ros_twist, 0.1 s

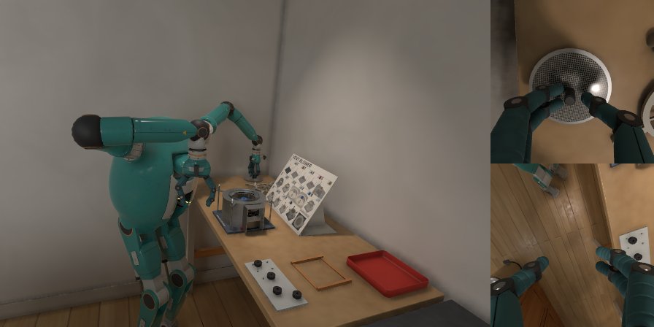R 380 -257 226, 1 0 -100, 84 55 1, 66, tips 0 -42 145, 12 41 146, -12 41 146. L 133 727 32, 0 0 -100, 83 -56 -1, 24, tips 0 21 145, 12 -20 147, -12 -20 146. Base. Camera 938 -1030 615, -43 87 -25, 88 46 8

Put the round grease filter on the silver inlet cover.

right_twist: {linear: {x: 0.000, y: 0.000, z: 0.000}, angular: {x: 0.00, y: 0.00, z: 0.00}}
right_gripper: {position: 0.066}
right_thumb: {thumb_x: 0.000, thumb_y: 0.000, thumb_z: 0.000}
right_index: {index_x: 0.000, index_y: 0.000, index_z: 0.000}
right_middle: {middle_x: 0.000, middle_y: 0.000, middle_z: 0.000}
left_twist: {linear: {x: -0.007, y: 0.000, z: -0.004}, angular: {x: 0.00, y: 0.00, z: 0.00}}
left_gripper: {position: 0.024}
left_thumb: {thumb_x: 0.000, thumb_y: 0.000, thumb_z: 0.000}
left_index: {index_x: 0.000, index_y: 0.000, index_z: 0.000}
left_middle: {middle_x: 0.000, middle_y: 0.000, middle_z: 0.000}
cmd_vel: {linear: {x: 0.000, y: 0.000}, angular: {z: 0.00}}
